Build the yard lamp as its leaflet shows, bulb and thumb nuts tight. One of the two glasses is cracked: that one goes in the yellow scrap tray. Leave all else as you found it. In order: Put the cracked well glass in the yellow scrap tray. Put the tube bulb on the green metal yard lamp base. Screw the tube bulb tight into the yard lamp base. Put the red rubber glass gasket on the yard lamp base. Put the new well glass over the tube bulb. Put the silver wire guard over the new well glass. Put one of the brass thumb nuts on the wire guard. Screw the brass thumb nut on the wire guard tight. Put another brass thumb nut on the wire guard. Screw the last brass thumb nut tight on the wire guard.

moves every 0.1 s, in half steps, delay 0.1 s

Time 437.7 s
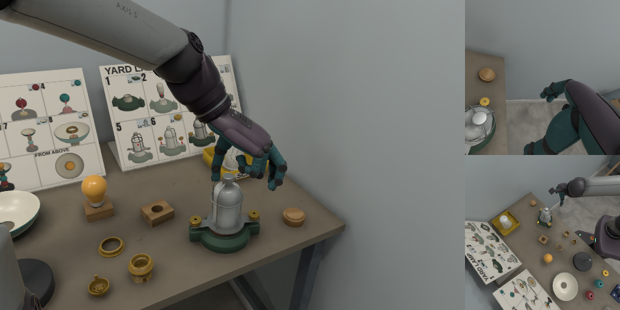C530 R515584375500600500600500501086t514496624i524597626m506597625r490540566l479539559e442492308

R544498473501454499500t501498500i500503500m500503500
R542500472500454500500
R544500473500454500500t500498500i500502500m500503500
R542500472500454500500t500498500
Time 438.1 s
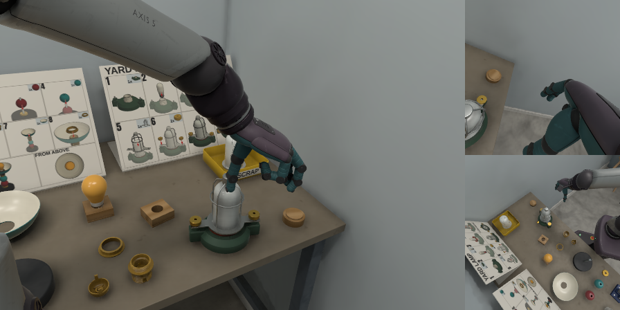C530 R521584371499600500597501524090t515494624i524600625m506600625r490540566l479539559e447491300

R544498473501456499500t500497500i500502500m500502500
R544498470501454499500i500502500
R544498470501454499500t500498500i500503500m500502501
R544496470500454500500m500502500
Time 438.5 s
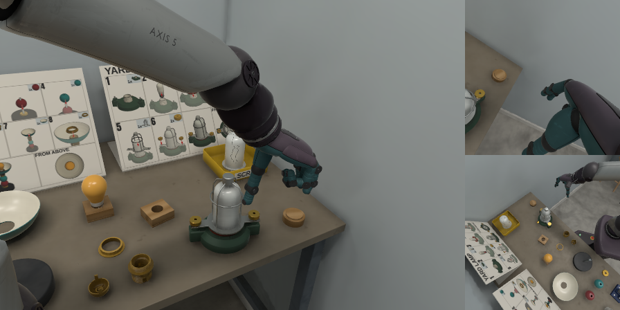C530 R528584367499600500588501548096t515491624i524603625m506602625r490540566l479539559e448491298

R545496472501454499500t500498499i500502499m500503500
R544496473501454499500
R544498473501454499500t500498499i500504499m500502500
R541496476501456499500
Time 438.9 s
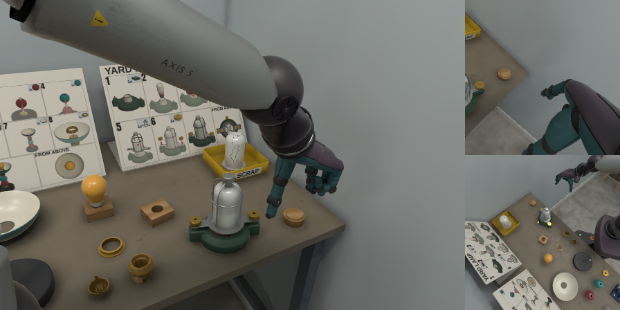C530 R535584363499600500573501569096t515489623i523601626m506605625r490540566l479539559e449491304

R535496479501460499500t500498500m500502500
R528496483501468499500m500501500
R521498487501476499500
R513500493501486499500
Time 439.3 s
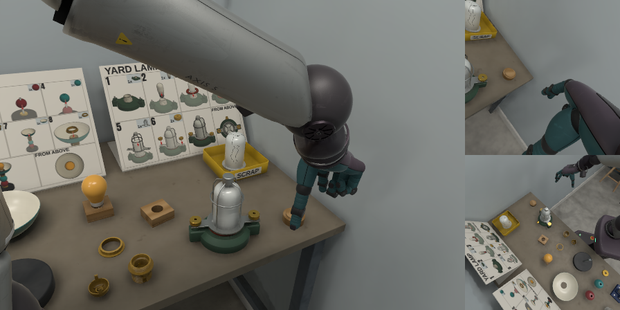C530 R540584360500600500557500582096t515487623i524604625m507606625r490540566l479539559e453492310

hold
hold
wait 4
R497500497
hold
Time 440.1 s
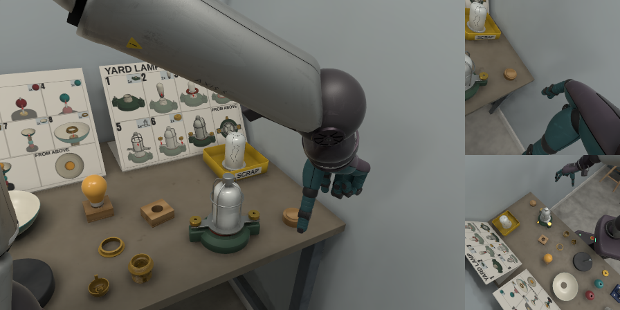C530 R541584360500600500556500583096t515487623i524604625m507606625r490540566l479539559e454493311

hold
hold
hold
hold
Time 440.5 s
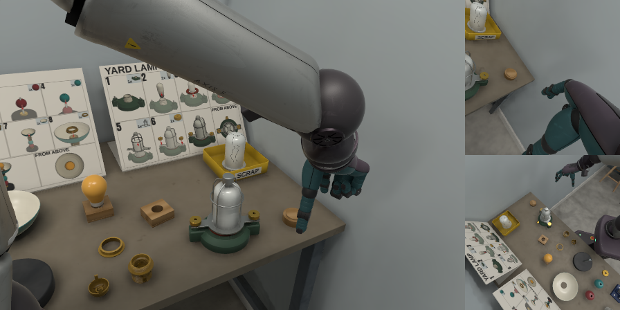C530 R541584359500600500556500583096t515487623i524604625m507606625r490540566l479539559e453493311

hold
hold
hold
hold
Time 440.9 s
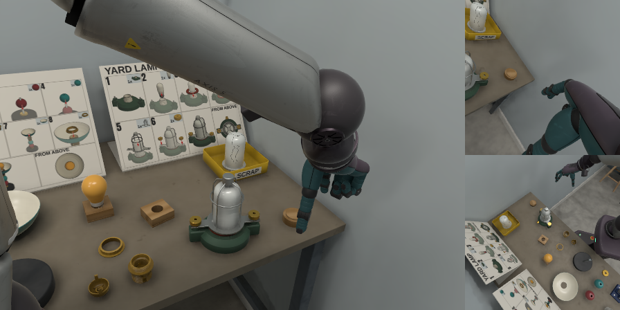C530 R541584359500600500556500583096t515487623i524604625m507606625r490540566l479539559e453493311

done
